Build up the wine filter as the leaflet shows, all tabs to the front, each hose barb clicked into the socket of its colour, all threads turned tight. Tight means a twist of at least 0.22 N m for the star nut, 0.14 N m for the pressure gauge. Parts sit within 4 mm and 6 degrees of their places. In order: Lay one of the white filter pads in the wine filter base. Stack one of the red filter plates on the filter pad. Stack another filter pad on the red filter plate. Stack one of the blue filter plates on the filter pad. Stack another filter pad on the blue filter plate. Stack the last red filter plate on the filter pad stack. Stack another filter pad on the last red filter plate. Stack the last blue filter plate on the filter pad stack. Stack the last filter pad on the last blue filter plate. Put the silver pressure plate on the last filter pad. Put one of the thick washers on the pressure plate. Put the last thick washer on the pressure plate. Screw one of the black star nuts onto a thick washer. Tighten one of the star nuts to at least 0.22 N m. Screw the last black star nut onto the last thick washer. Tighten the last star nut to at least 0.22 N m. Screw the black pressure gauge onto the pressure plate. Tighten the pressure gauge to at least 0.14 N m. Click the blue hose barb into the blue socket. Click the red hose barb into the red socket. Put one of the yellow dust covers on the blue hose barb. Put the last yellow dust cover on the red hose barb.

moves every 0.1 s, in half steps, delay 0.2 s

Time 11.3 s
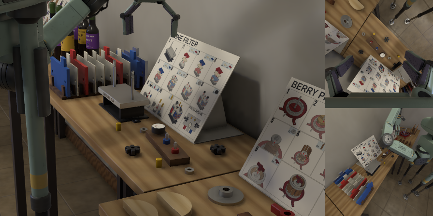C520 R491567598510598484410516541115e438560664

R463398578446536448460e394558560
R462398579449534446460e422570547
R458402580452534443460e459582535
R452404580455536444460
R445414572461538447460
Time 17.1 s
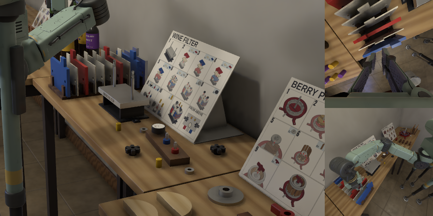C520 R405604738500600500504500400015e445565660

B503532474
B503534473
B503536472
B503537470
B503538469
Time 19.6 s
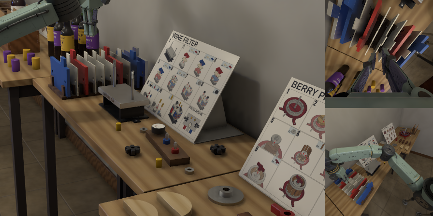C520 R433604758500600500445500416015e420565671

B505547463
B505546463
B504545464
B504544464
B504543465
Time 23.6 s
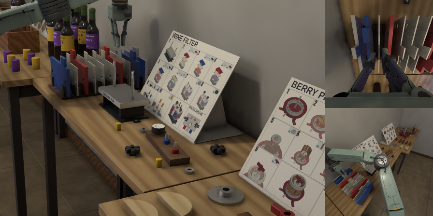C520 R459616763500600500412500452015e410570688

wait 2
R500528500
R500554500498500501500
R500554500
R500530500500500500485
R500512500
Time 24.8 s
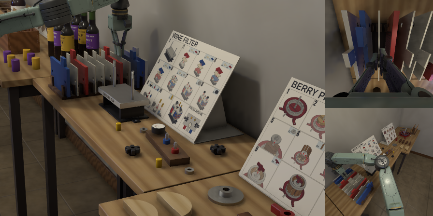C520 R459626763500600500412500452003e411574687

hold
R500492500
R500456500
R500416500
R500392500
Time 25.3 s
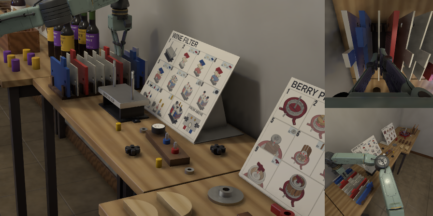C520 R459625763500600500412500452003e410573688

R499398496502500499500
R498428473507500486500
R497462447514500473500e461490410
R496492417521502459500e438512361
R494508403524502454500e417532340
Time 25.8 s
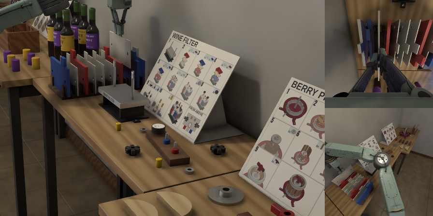C520 R459602760506600503412507452003e405563682

R489516394525500453500e399554337
R487516388526500450500
R487518388527500448500
R488516390526500450500
R487516391526500450500
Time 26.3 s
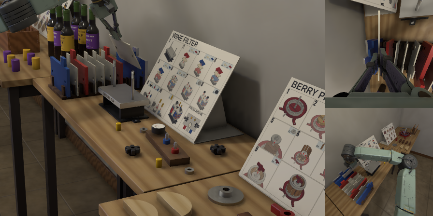C520 R457604734547585524425552460003e379578641

R485514389526500450500
R485516389526500450500
R487516388526500450500
R487516391526500450500
R485514392526500450500
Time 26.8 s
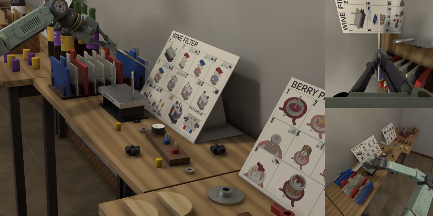C520 R454608705577548541457587477003e340618625

R485514389526500450500
R487514394524500451500
R492520431515500469500
R497528474
R500524500499500498500
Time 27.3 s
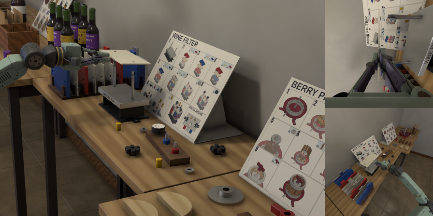C520 R451612678588501547499600500003e316654642

R501518502
R501510502
R500506500
hold
hold
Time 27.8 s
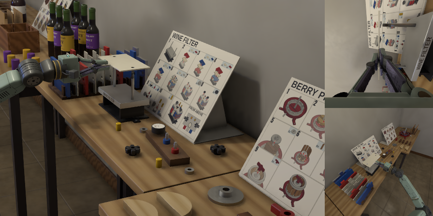C520 R451616677588499547501600500003e316657644

hold
R501502502
R501506502500500503500
R501510502
R500510500
R500512500
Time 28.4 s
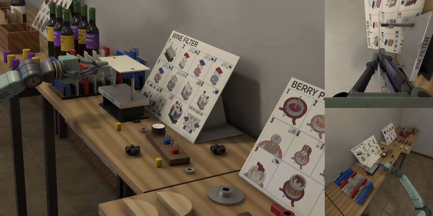C520 R451618677588500547500600500003e316656644

R500512500
R500510500
R499510498
R500510500
R500510500
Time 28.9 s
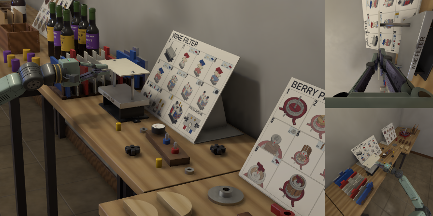C520 R451621677588500547499600500003e315658646

R500510500
R500512500
R500512500
R500510500
R500510500
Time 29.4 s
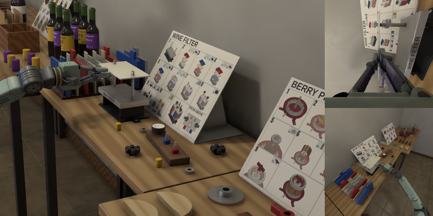C520 R451624677588500547500600500003e314660647

R500510500
R500508500
hold
R500502500
hold
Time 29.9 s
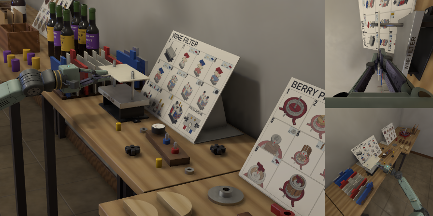C520 R451626677588500547500600500003e314661649

hold
R500526500
R500552500
R500564500
R500564500
R500556500
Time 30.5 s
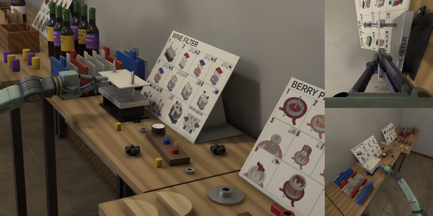C520 R451634677588500547500600500003e313666654

R500544500500500500510
R500526500498500501508
hold
hold
Re505506506
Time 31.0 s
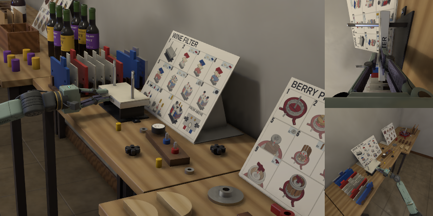C520 R451643677588500547500600500014e311670659

Re511520522
Re519530539
Re524536548
Re527534551
Re528532549
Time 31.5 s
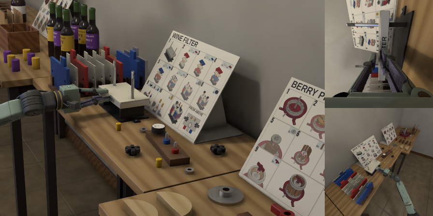C520 R451643677588501547500600500014e314675666

R476500487e506526547
R439500471500500500509
R423474489493498514500e468500511
R431440529483498535500e483474454
R447428555476500546500
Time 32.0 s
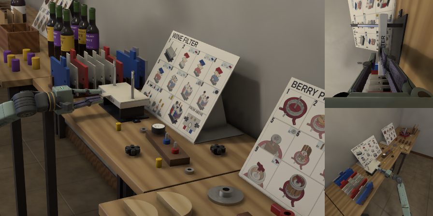C520 R441642673588504547497600498022e313681676

R454434554478500542500
R459442548480498538500
R458440553481498540500
R456436563479500544500
R457440576476500546500
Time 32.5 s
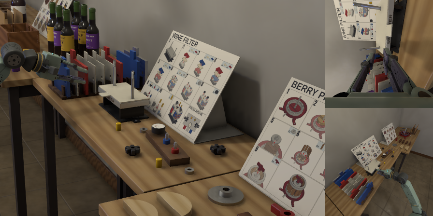C520 R429625686579545542461589478023e315658645

R460446586476498549500
R466458594477498548500
R471468603477500548500
R477478613477500548500
R486490617479500546500
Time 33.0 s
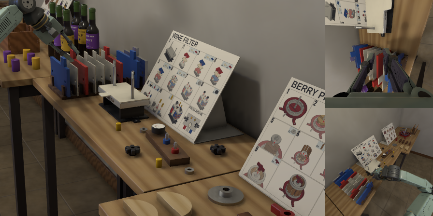C520 R419612709552581527429559461023e345607625

R488498622479498546500
R491502623478498545500
R491500623478498545500
R492500627479500544500
R494506599484500534500e591462617
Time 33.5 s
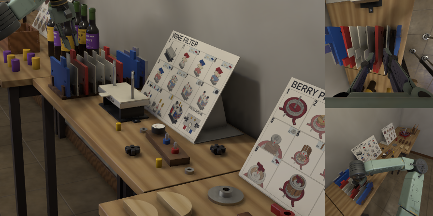C520 R415611740515599507414517452023e385570649

R496520551e549496561
R497526513500500506500
R499520498
R502514499
hold
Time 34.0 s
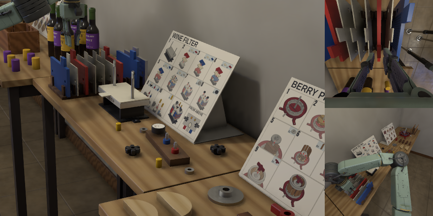C520 R413615753499600499412499452023e397566665

R500504500
hold
hold
hold
R500528497
R499554498
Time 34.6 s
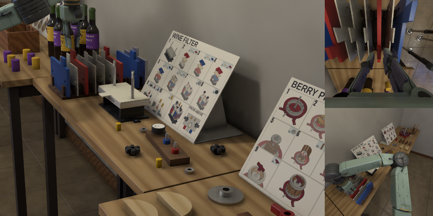C520 R413616753499600500412500452023e397567665

R499552498
R500530500502500499477
R500512500
hold
hold
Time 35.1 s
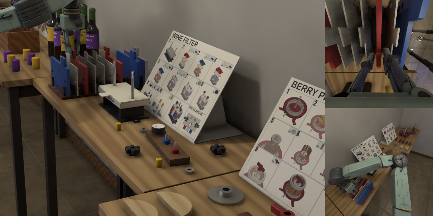C520 R413625752500600500412500452021e398570663

R500500500
hold
hold
hold
R500492500
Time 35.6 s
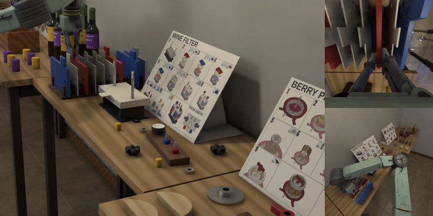C520 R413625752500600501412500452011e398570663

R500456500
R502412499e491464511
R500384500e489456515
R500384497499500498500e486454514
R501394486502500490500e473460496
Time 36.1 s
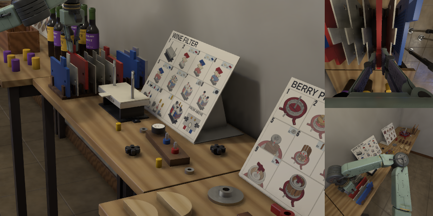C520 R413614752500600501412500452011e396565664

R503408466509500482500
R504428436515500469500
R508444413521500459500
R511460402524500451500e409570386
R517474399526502450500e409602391
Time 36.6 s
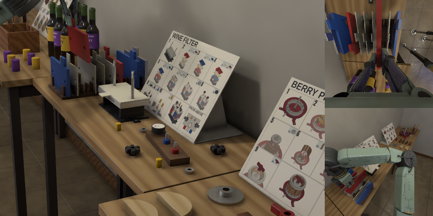C520 R414590743516598509414519453011e383562652

R528496406526502450500
R539516410526502447500
R547534416526500447500
R552548419526500447500e388698466
R555556425527500448500e362684491
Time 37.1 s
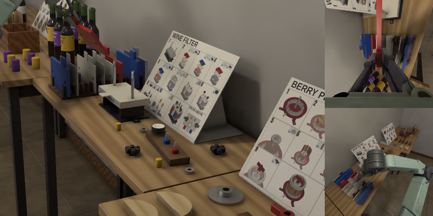C520 R422588719558575532434566464011e359599628

R556556427527502448500e347668514
R555556425526502447500e352654541
R553556424526500447500e377652572
R554558421527500446500e412664603
R552556428527500451500
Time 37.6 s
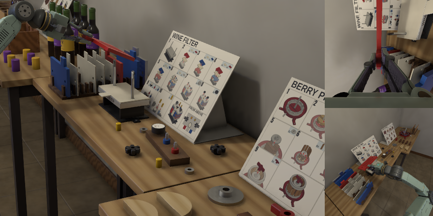C520 R437602700583531545473595485011e324643634

R535552455517502470500
R514540483
R500526500
R500516503500500500500
R501510502
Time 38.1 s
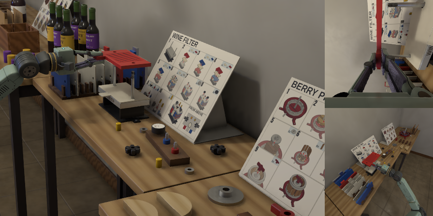C520 R445614688588500547500600501011e317665652

R500504500
hold
hold
R501500502
hold
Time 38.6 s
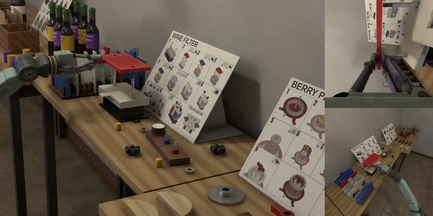C520 R445616688588500547500600501011e316666653

R500500500500500497500
R499502498499500496500
R499506498
R499508498
R499508498499500498500
R500508500
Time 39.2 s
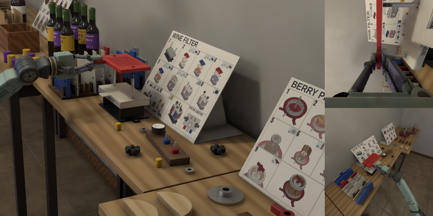C520 R445617688588499548501600500011e315667655

R500510500
R500510500
R500510500
R500510500
R500510500
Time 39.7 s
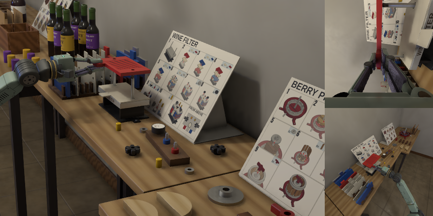C520 R445620687588499548501600500011e315669656

R500510500
R500508500
R500508500
R500508500
R500510500
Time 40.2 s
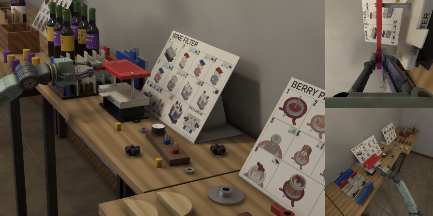C520 R445622687588499548501600500011e314670658

R500510500
hold
hold
hold
Re503500500
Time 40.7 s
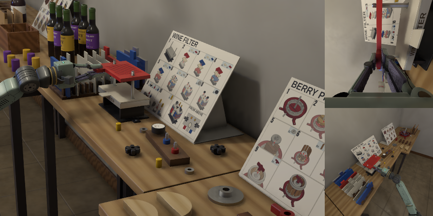C520 R445624687588497547503600501011e313671660

Re510512515
Re519526531
Re522530539
R501516502
R501540502e496526548
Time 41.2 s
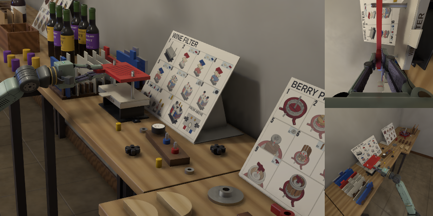C520 R445625687588499548501600500011e316675665

R500558500e487526553
R500562500e485522547
R500554500e485514531
R500546500498500501510e487508524
R500528500498500501507e492504512
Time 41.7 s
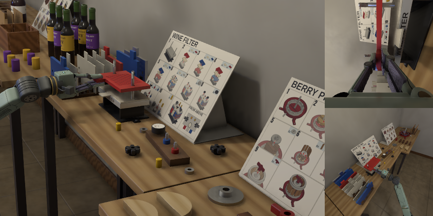C520 R445636687588498547502600500011e313680676

hold
hold
hold
Re509508516
Re519518539
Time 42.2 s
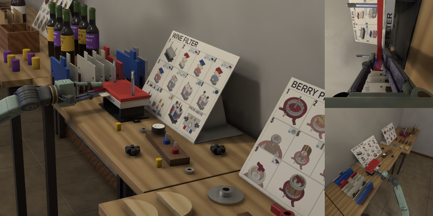C520 R445641687588499547501600500018e312681678

Re529524554
R500500500500500500500e534524555
Re536522556
R492500496e519514539
R460500481
